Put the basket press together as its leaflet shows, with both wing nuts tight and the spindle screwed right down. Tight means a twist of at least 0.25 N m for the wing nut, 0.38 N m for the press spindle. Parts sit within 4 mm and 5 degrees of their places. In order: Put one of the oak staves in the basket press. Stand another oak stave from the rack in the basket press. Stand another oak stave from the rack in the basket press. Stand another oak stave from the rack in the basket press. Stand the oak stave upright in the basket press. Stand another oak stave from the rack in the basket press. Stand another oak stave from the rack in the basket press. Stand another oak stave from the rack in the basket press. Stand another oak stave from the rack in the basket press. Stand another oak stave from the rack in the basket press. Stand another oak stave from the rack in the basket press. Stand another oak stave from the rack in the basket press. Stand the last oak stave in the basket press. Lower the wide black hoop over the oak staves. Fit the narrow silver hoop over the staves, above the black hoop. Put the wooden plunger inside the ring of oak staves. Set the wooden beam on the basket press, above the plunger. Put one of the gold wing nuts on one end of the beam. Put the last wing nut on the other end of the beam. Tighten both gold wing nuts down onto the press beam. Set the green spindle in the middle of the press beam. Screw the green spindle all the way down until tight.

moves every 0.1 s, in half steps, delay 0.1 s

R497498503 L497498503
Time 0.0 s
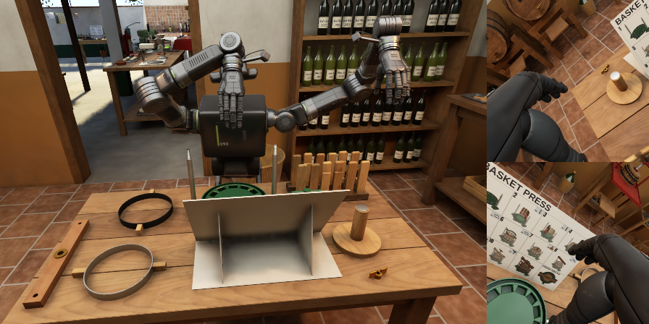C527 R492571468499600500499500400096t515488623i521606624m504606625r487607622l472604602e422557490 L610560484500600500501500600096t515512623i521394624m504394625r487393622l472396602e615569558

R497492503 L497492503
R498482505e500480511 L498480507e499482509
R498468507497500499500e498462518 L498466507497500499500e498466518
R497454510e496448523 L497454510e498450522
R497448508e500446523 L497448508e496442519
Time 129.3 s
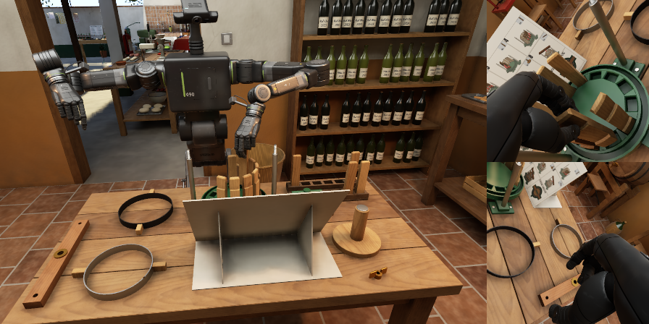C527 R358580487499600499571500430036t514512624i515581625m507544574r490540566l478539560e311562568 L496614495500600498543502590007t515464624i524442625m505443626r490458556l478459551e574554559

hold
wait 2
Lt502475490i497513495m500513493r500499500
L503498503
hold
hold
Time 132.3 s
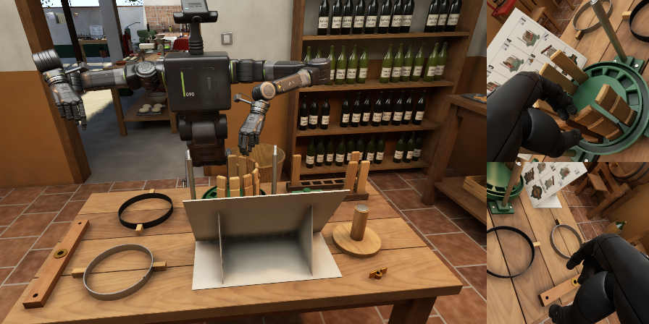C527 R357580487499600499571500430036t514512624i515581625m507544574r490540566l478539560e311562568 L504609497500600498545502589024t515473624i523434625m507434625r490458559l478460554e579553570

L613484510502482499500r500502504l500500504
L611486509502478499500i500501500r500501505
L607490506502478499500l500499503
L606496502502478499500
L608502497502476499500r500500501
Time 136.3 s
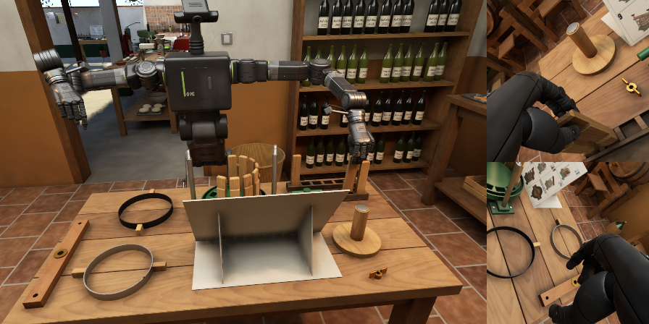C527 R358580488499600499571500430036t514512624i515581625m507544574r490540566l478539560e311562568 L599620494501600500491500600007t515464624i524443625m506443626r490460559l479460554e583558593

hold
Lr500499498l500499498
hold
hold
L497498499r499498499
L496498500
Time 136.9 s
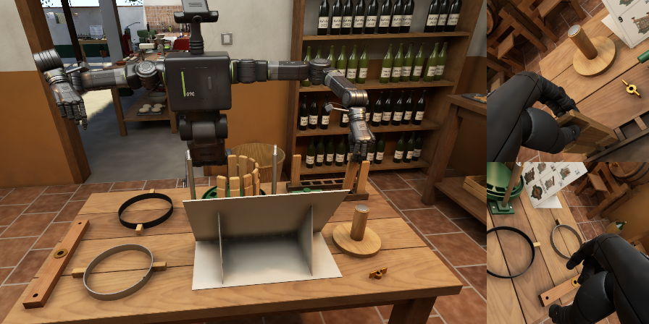C527 R358580487499600499571500430036t514512624i515581625m507544574r490540566l478539560e311562568 L599620494500600500491500600007t515464624i524443625m506443626r490458556l478459551e583558593

hold
hold
hold
L477474500
L449452502500498500500
L425434501499494498500
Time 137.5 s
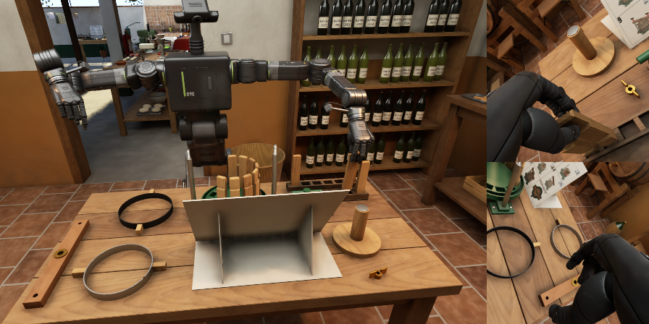C527 R358580487499600499571500430036t514512624i515581625m507544574r490540566l478539560e311562568 L595617494500600500491500600007t515464624i524443625m506443626r490457556l478458551e584557595

L413432501500490500500
L403430499500490500500
L400434496500490500500
L397436495500488500500
L398440496500488500500e497482469
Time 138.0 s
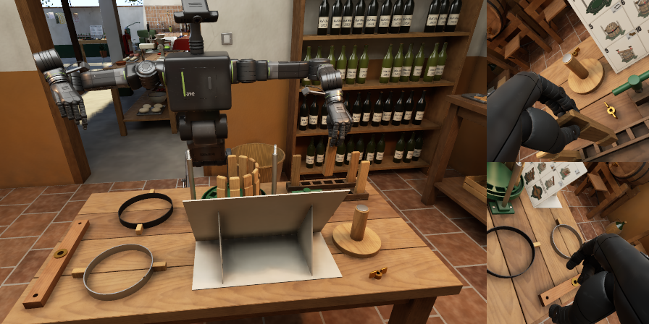C527 R358580488499600499571500430036t514512624i515581625m507544574r490540566l478539560e311562568 L572600494501600499483501598007t515464624i524443625m506443626r490457556l478458551e583556594

Re499498498 L396442497500488500500e496478461
L396444497501488502500e491470450
L393450496501488502500
L393452494500488500500
L391460495500488500500
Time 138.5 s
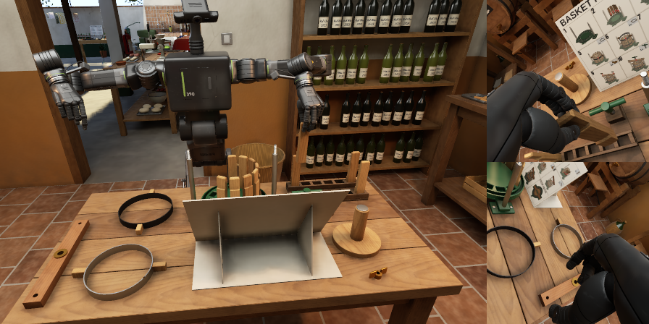C527 R358580487499600499571500430036t514512624i515581625m507544574r490540566l478539560e311562568 L545586493501600499472501596007t515464624i524443625m506443626r490457556l478458551e581549581

L388460494500488500500i496513494
L388464494500488500500e459452411
L386466494500488500500e450450408
L388474494500488500500e439450410
L386480493501488502500e428454408
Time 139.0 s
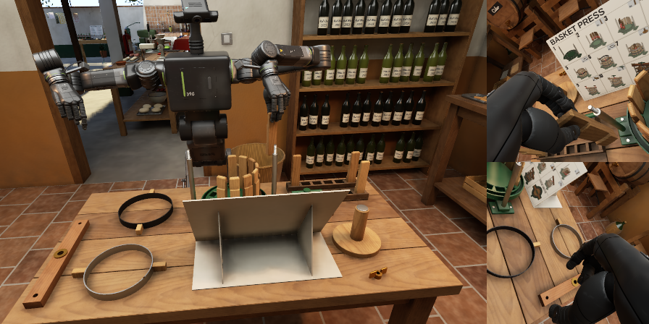C527 R358580487499600499571500430036t514512624i515581625m507544574r490540566l478539560e311562568 L516577491501600498461502592006t515464624i522443625m505443625r490457556l478458551e570537558

L384486493500488500500e418456409
L385492497500488500500e411466414
L386504499500488500500t502475490e403472420
L389518502500488500500e401482427
L409548509498488501500e412502438
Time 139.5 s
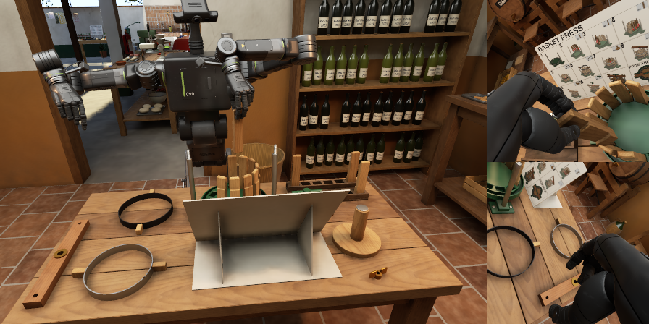C527 R357580487499600499571500430036t514512624i515581625m507544574r490540566l478539560e311562568 L486576490502600499451502587006t515464624i522443625m505443625r490457556l478458551e546528536

L435576514498488501500e431522449
L468600517501490502500
L491608514501490502500
L504598511
L505582509
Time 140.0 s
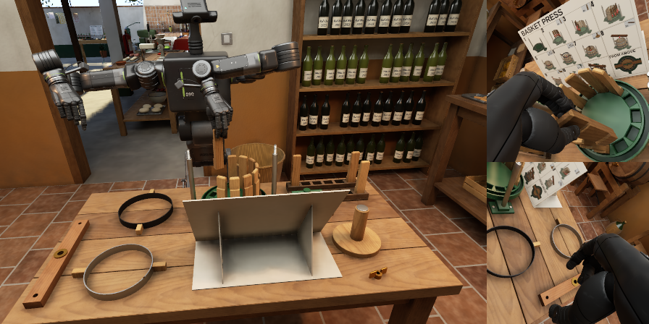C527 R358580487499600499571500430036t514512624i515581625m507544574r490540566l478539560e311562568 L474598493502600499443502582006t514464624i522443625m505443625r490457556l478458551e536539526

L504564505e495530491
L504550505
L503528503t501475490i499513495
L503510503
hold
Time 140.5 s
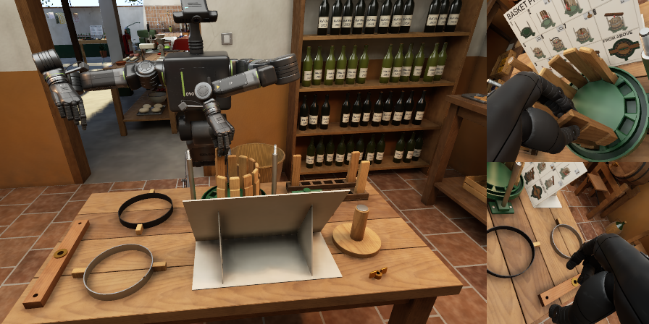C527 R357580487499600499571500430036t514512624i515581625m507544574r490540566l478539560e311562568 L474612493502600498443502582007t514464624i523443625m505443625r490457556l478458551e536545525

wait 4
L503498503
hold
hold
L503496501
hold
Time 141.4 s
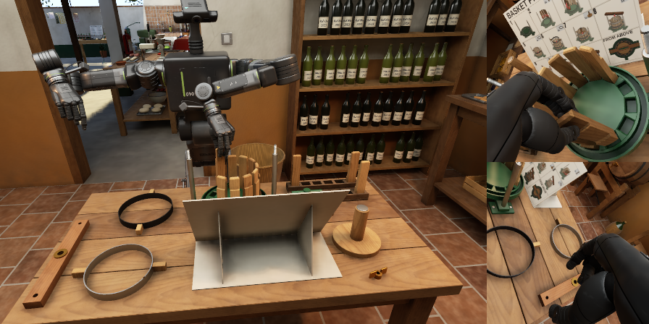C527 R357580487499600499571500430036t514512624i515581625m507544574r490540566l478539560e311562568 L475612494502600498443502582007t514464624i523443625m505443625r490457556l478458551e536545525

L503498501
L503508503
L504516505
L506518504
L505518502
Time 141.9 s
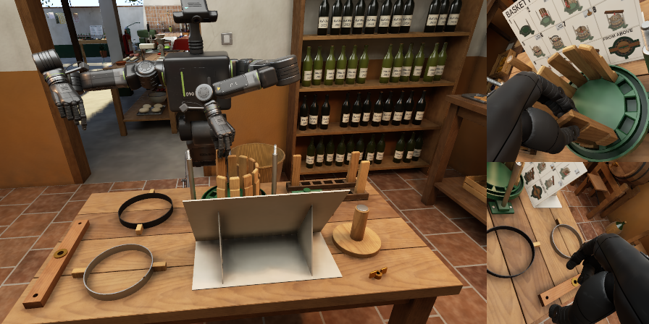C527 R357580487499600499571500430036t514512624i515581625m507544574r490540566l478539560e311562568 L475614494501600498443502582007t514464624i523443625m505443625r490457556l478458551e536546525

L505522502
L503524503
L503526501
L501526502
L501518502
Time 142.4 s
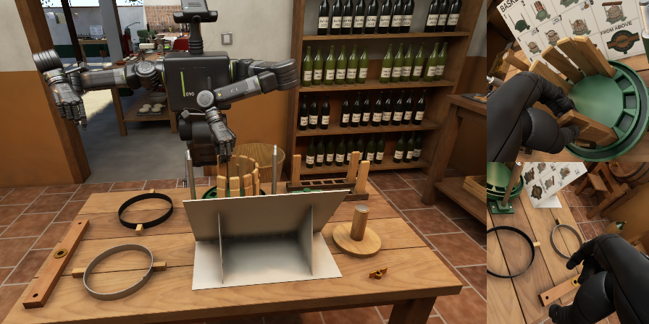C527 R357580487499600499571500430036t514512624i515581625m507544574r490540566l478539560e311562568 L476621494502600499443502582007t514464624i523443625m505443625r490457556l478458551e536551524

hold
L503502501500498500500
hold
L503504501500500500500
hold
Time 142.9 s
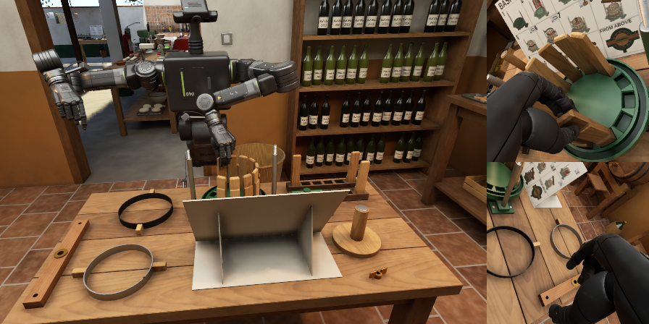C527 R357580487499600499571500430036t514512624i515581625m507544574r490540566l478539560e311562568 L476622494502600498442503582006t514464624i523443625m505443625r490457556l478458551e536551524

hold
L503502503t501481493i499510497m500510495
Lt500493498i500503499m500503498
Lt500501500i500499500m500499500
L503496503t499500500i499500500m499500500e500490500
L506468504500502500500t500501500i499500500m499500500e504474505
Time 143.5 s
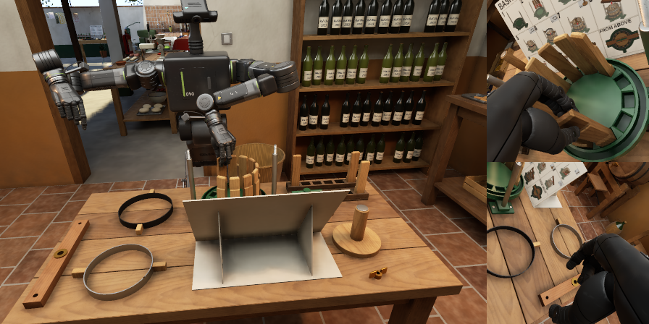C527 R357580487499600499571500430036t514512624i515581625m507544574r490540566l478539560e311562568 L476622494502600498443503582010t514466625i523441626m505442626r490457556l478458551e536551524

L515438505500506500500i500499500m500499500e521458515
L543426511500510500500t500504499i500495499m500496499
L575434516500512500500t501507499i500492499m501492499r500502504l500501504
L601454517501514502500t501506500i500494500m501493500r500501504l500501503
L615470514503514501500t501503500r500502507l501502506e609488595
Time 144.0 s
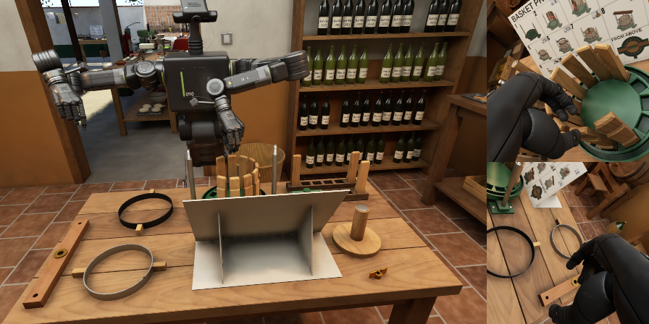C527 R357580487500600499571500430036t514512624i515581625m507544574r490540566l478539560e311562568 L489607496501600498450503587023t514472624i523435625m506435625r490459559l478459554e552542535

L618480510502514499500l501500503e605500605
L617484509500514500500i501500500r500500503l500500503e593510614
L616488507500514500500r500500502l500500502
L613492504500514500500r500500502
L614494501500514500500
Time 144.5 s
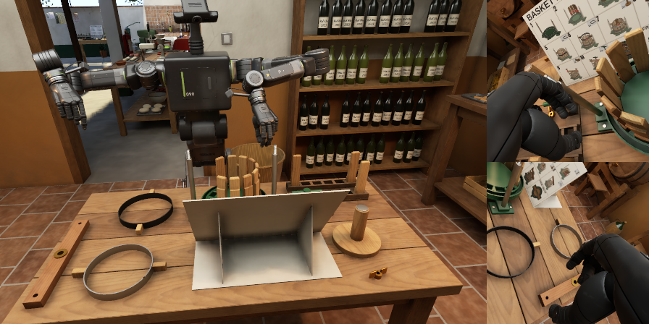C527 R358580487499600499571500430036t514512624i515581625m507544574r490540566l478539560e311562568 L519603498501600499461502592024t515473624i524434625m506433625r490459565l478460558e576545565

L618496500500514500500r500500502l501500501
L618496500500512500500
L617498498500512500500l501501501
L614504497500514500500
L614510497502514499500
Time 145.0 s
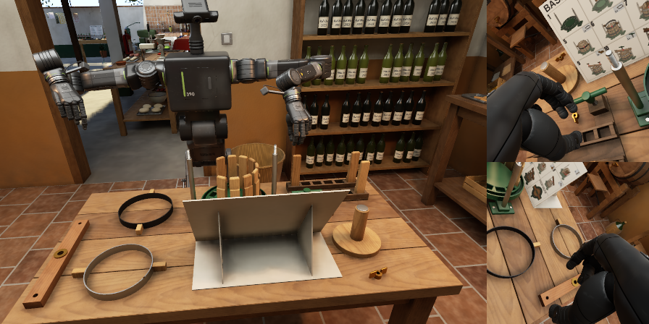C527 R358580488499600499571500430036t514512624i515581625m507544574r490540566l478539560e311562568 L549603498500600499473501596024t515473624i524434625m506433625r490460566l479461560e583554590

L616514496501514497500
L616516496499514498500
L614520497500514500500
L613520497500514500500
L610522496500514500500
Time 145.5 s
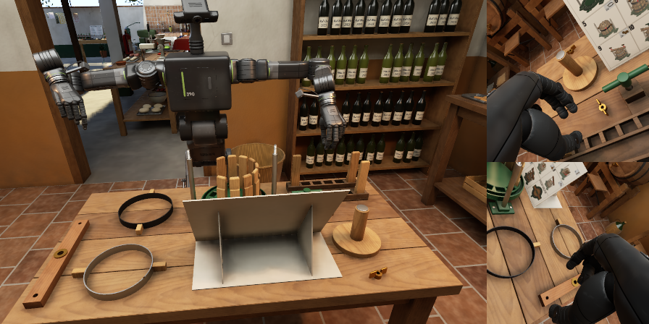C527 R358580488499600499571500430036t514512624i515581625m507544574r490540566l478539560e311562568 L578608497500600500485500599024t515473624i524434625m506433625r490460566l479461560e584557599

L612526495499512498500
L612532495
L607536495
Re498500501 L592534494e499490464
L573528493
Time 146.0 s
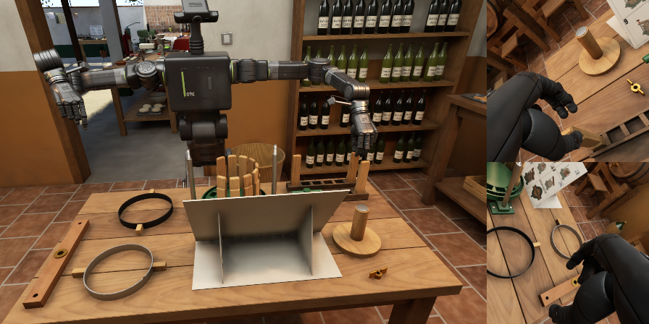C527 R358579488499600499571500430036t514512624i515581625m507544574r490540566l478539560e311562568 L606617496500600500490500600024t515473624i524434625m506433625r490460566l479461560e583557594

L541512495
L513506499
hold
hold
hold
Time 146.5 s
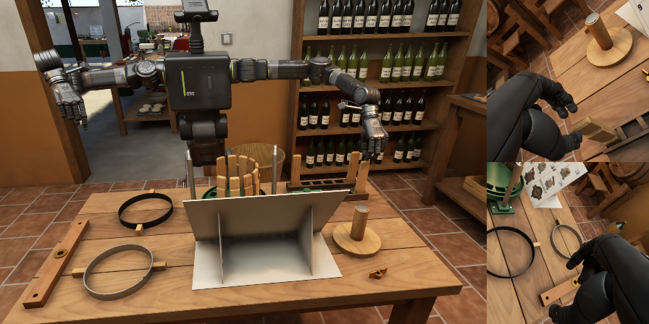C527 R358580488499600499571500430036t514512624i515581625m507544574r490540566l478539560e311562568 L611618496500600499490501600024t515473624i524434625m506433625r490460566l479461560e583556591

hold
L497500499
L497500499500502500500
hold
hold
L495520498
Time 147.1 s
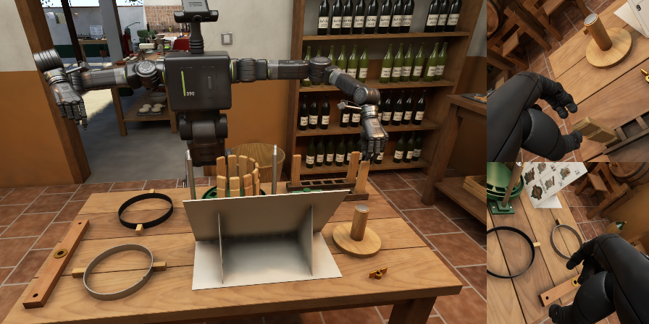C527 R358580487499600499571500430036t514512624i515581625m507544574r490540566l478539560e311562568 L611618495501600499491501600024t515473624i524434625m506433625r490460566l479461560e583556591

L494542496503502501500t500498500i500502500m500503500
L497554497t500496500i500504500m500505500
L499546498i500504500m500505500
L500528500t500497500i500505500m500505500
L500510500t500497500i500505500m500505500
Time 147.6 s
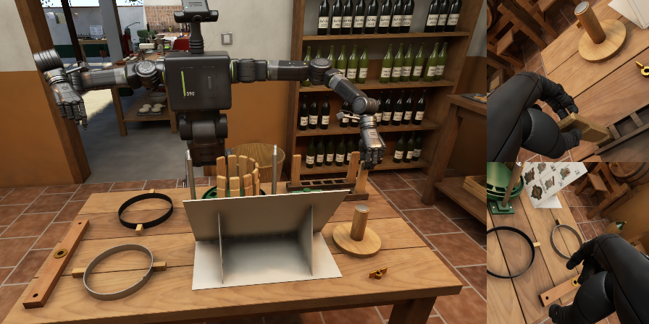C527 R358580487499600499571500430036t514512624i515581625m507544574r490540566l478539560e311562568 L610629495500600501492499600015t515469624i524439625m506439625r490460566l479461560e583558587

Lt500497500i500505500m500505500
Lt500497500i500505500m500505500
Lt500501500i500505500m500503500
Lt500496499i499502499m500502499
Lt502486496i498505498m500506497r500500497l500499498
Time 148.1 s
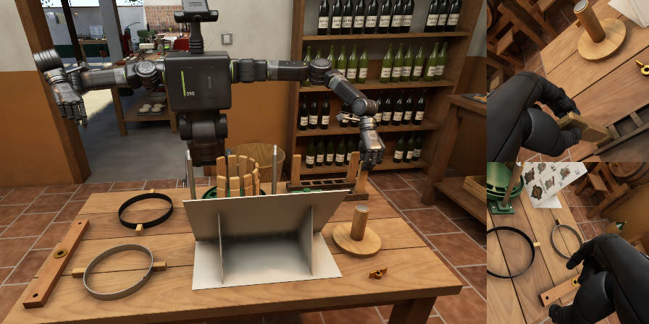C527 R358580487499600499571500430036t514512624i515581625m507544574r490540566l478539560e311562568 L611629495500600500492500600010t515469624i524445626m506444626r490460566l479461560e583558587

L498496501t503476491i498508496m499509494l500500497
L498480501t503474490i498511495m499511494r500500497l501500497
L500462500i498512495m499512494r500500497l501500497
L500452500i497512495r500500497
L500456500r500500497l500500498
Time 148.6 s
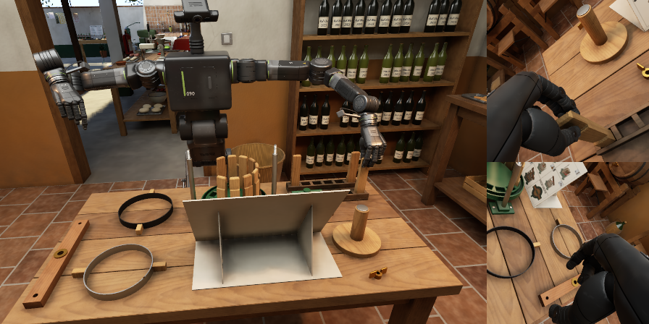C527 R358580487499600499571500430036t514512624i515581625m507544574r490540566l478539560e311562568 L611624495500600501492499600007t515466624i524444625m506444625r490460562l479461555e583557589

L499470498r500500497l500500498
hold
Lr500499497l500499498
hold
L496494500
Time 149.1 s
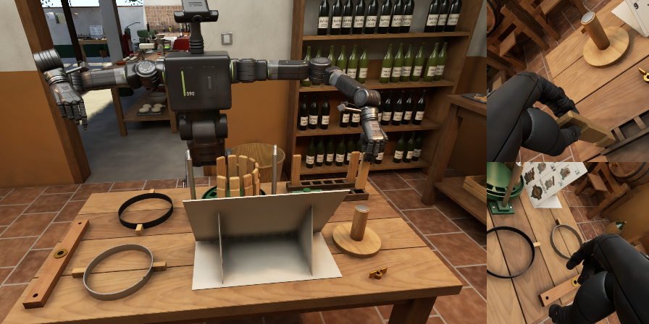C527 R358580487499600499571500430036t514512624i515581625m507544574r490540566l478539560e311562568 L611620495500600501492499600007t515466624i523444625m506444625r490459558l479460552e583556589

L474478499r500499499l500499499
L449456500
L423440500
L407434497t502476490r500499499l500499499
L401438493
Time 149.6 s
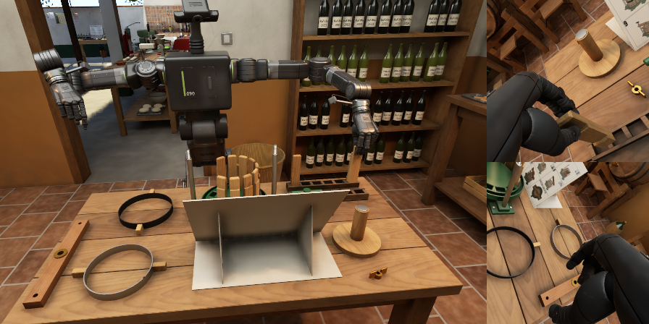C527 R358580488499600499571500430036t514512624i515581625m507544574r490540566l478539560e311562568 L596610495500600500492500600007t515465624i523444625m506444625r490458557l478459551e584556595

L398442490
L397446488
L398448490
Re498500501 L398450492e498480479
L398454492
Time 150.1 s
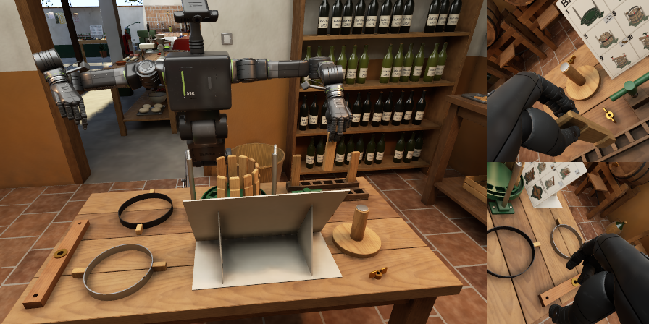C527 R358580487499600499571500430036t514512624i515581625m507544574r490540566l478539560e311562568 L570596492500600500492500600007t515465624i523444625m506444625r490458556l478458551e583554593

L393452490500492500500
L391458490500482500500
L389458489500474500500e485456439
L391460490501468502500
L391462490500466500500
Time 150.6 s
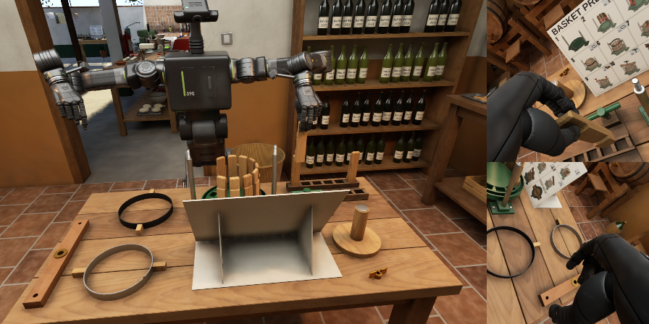C527 R358580487499600499571500430036t514512624i515581625m507544574r490540566l478539560e311562568 L542585490501600500475500597007t515465624i523444625m506444625r490458556l478458551e580544579

L389468489500466500500
L387470486500466500500e441436398
L388472481500466500500e428434397
L388476483498466501500e417440401
L385484486498466501500e405448404
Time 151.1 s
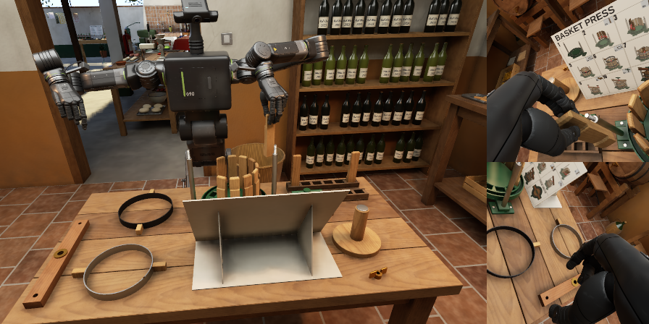C527 R358580487499600499571500430036t514512624i515581625m507544574r490540566l478539560e311562568 L513578486501600500447501585007t515465624i523444625m506444625r490458556l478458551e565529554

L388488487500466500500e396458409
L387490486500466500500e386464415
L389496485500466500500e380476422
L392506486500466500500e378484433
L395522489500466500500e370482447
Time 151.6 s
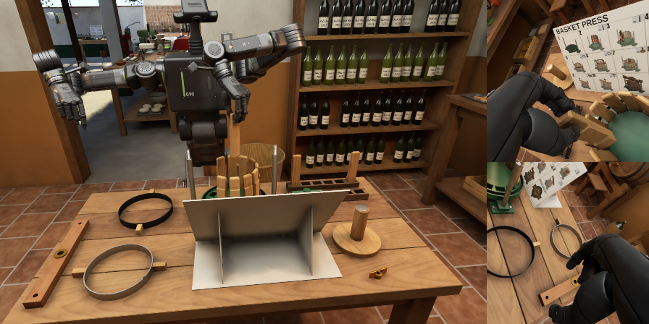C527 R357580487499600499571500430036t514512624i515581625m507544574r490540566l478539560e311562568 L484577482502600500424501565007t515465624i523444625m506444625r490458556l478458551e535521533

L401536493498466501500t501477491r499499500e372492457
L421560500498468501500e394520459
L445584508498470501500e421544462
L478596515500480500500e459550471
L498594518e483546479
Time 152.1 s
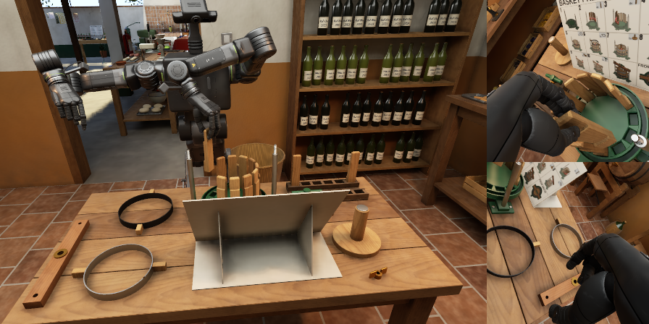C527 R357580487499600499571500430036t514512624i515581625m507544574r490540566l478539560e311563567 L466595482502600500410502543007t514465624i523444625m506444625r489457556l478458551e512526523

L508576516
L509560512
L507550508
L504546505
L503528503
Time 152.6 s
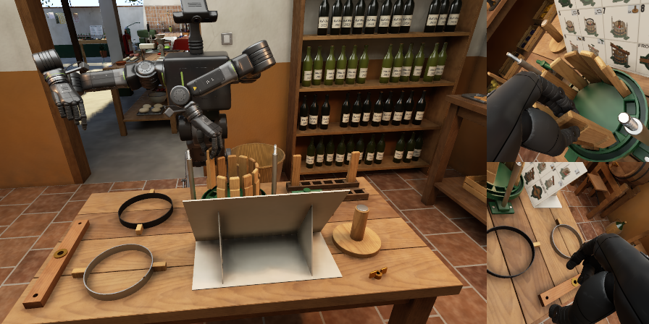C527 R357580487499600499571500430036t514512624i515581625m507544574r490540566l478539560e311562568 L467612484502600500409502542007t514465624i523444625m506444625r489457556l478458551e512535520

hold
hold
hold
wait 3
L503496503
hold
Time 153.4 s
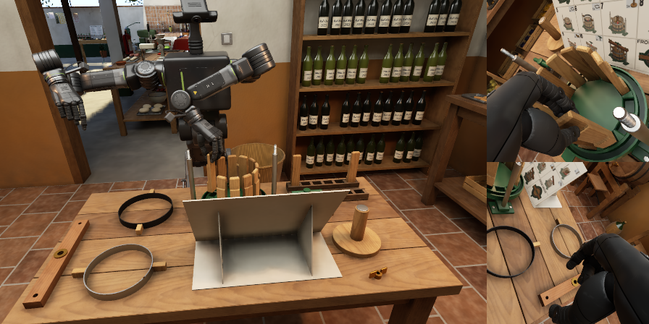C527 R357580487499600499571500430036t514512624i515581625m507544574r490540566l478539560e311562568 L467613484502600500409502542007t514465624i523444625m506444625r489457556l478458551e512536520

hold
hold
L503506503
L505512502
L508518503
L507518502
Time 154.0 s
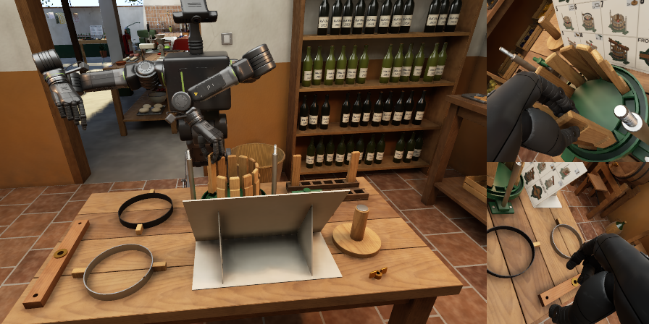C527 R357580487499600499571500430036t514512624i515581625m507544574r490540566l478539560e311562568 L468615485502600500409502542007t514465624i523444625m506444625r489457556l478458551e512537519

L505520502i498511496m499513493
L503520501
L501524502
L500526504
L501518504
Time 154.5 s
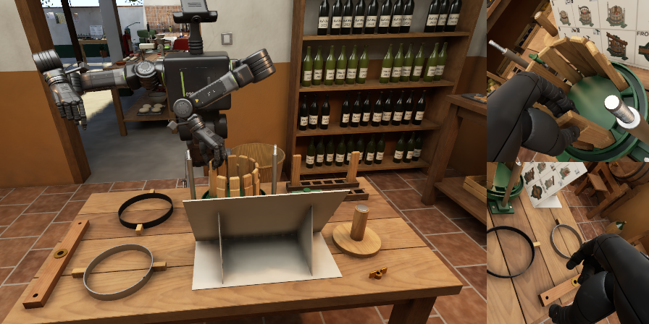C527 R357580487499600499571500430036t514512624i515581625m507544574r490540566l478539560e311562568 L468622485502600500409502542007t514465624i523444625m505444625r489457556l478458551e512541518

hold
hold
hold
Lt501482494i499509497m500509496
L503500501t500494498i500503499m500503499
Lt500501500i500499500m500499500e496494501
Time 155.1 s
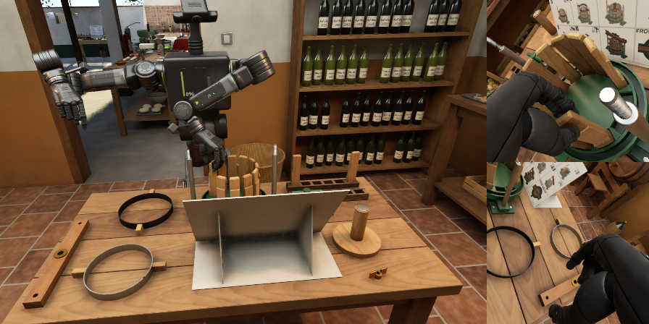C527 R357580487499600499571500430036t514512624i515581625m507544574r490540566l478539560e311562568 L468622485502600500409502542007t514466624i524444625m505444625r489457556l478458551e512541518

L503496501t500499500m500500499
L503468503t501500500m500499500
L511434506498504501500t500500499i500499500m500499500
L535416512498514501500t500504500i500495500m500495500
L562422521500524500500t500507500i500491500m501491500r500500503l500501501e576440535
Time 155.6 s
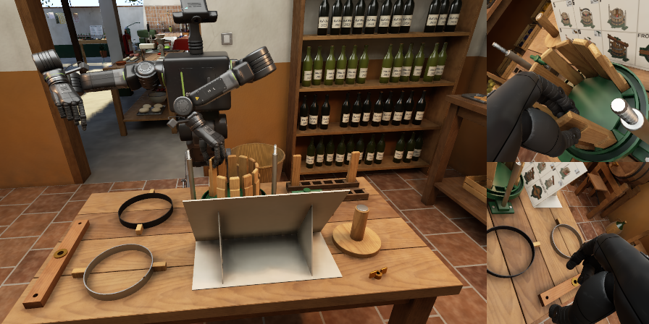C527 R357580487499600499571500430036t514512624i515581625m507544574r490540566l478539560e311563567 L470614485502600499410502544012t514468624i523442626m505442625r489457556l478458551e517534521

L590444528500530500500t501506500i500493500m501493500r500502506l501502505e602450547
L606468530500532500500t501502500m501496500r500501504l501502504e617464558
L611486532503532501500t501499500r500502505l501501506
L608496529503530501500
L612498530500530500500r501502503l500501504
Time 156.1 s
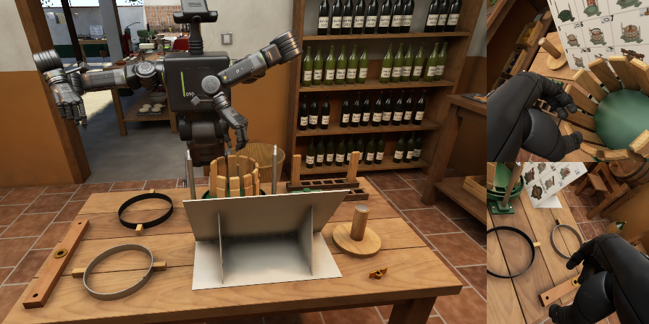C527 R358580487499600499571500430036t514512624i515581625m507544574r490540566l478539560e311563568 L494604492501600499425501567024t515473624i523434625m506434625r490459563l479460557e546527537

L614500529500532500500r500500502l500500502e617514603
L614504529500532500500r500500502e617538616
L611506528500532500500e611566627
L614508524500530500500e597584636
L615506520500530500500e575584640
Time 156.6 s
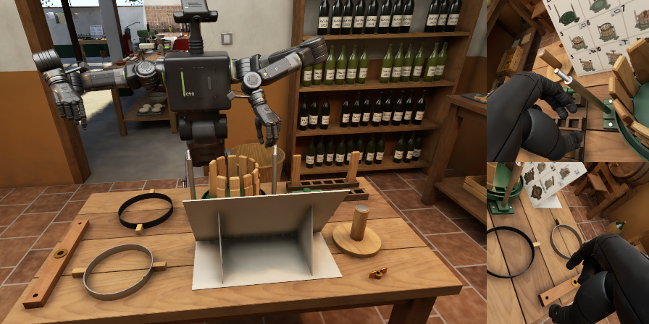C527 R357580487500600499571500430036t514512624i515581625m507544574r490540566l478539560e311562568 L522605499500600499447501585024t515473624i523434625m506434625r490460566l478461560e575539567

L615506520500530500500e555576642
L614508523502532499500
L612510523502532499500
L611510521500532500500
L613512521500532500500
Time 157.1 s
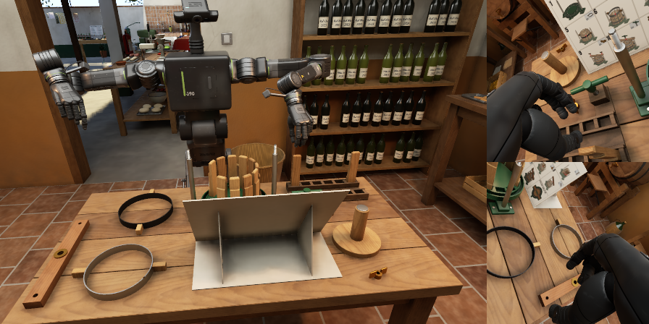C527 R358580488499600499571500430036t514512624i515581625m507544574r490540566l478539560e311562568 L551607505500600500472500596024t515473624i523434625m506434625r490460566l478461560e584557600

L611512521499528498500e491550572
L611512521499520498500
L609510522500512500500
L607514523
L605520522
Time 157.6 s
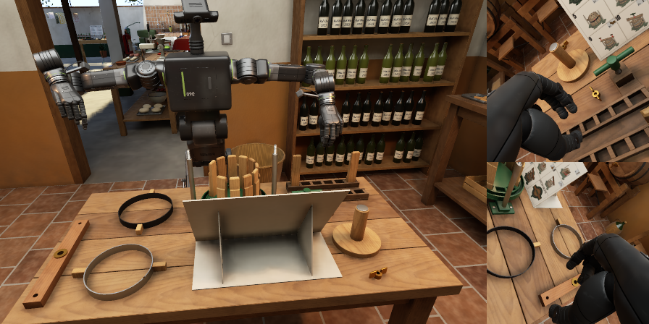C527 R358580488499600499571500430036t514512624i515581625m507544574r490540566l478539560e311562568 L580610510499600500490500600024t515473624i523434625m506434625r490460566l478461560e582565613

L609524520499502498500
L608526518e499506498
L594524515
L573520511
L539514506
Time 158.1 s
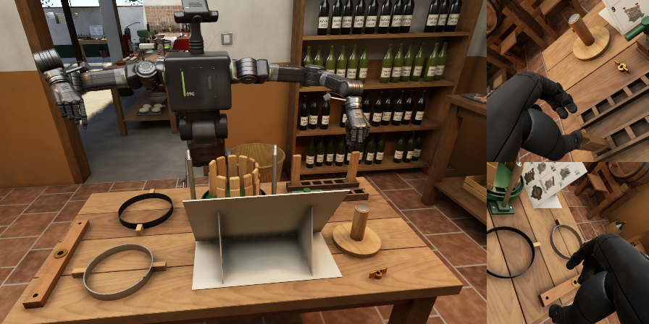C527 R358579488499600499571500430036t514512624i515581625m507544574r490540566l478539560e311562568 L606617516499600499491500600024t515473624i523434625m506434625r490460566l478461560e582566613

L513504501
hold
hold
hold
hold
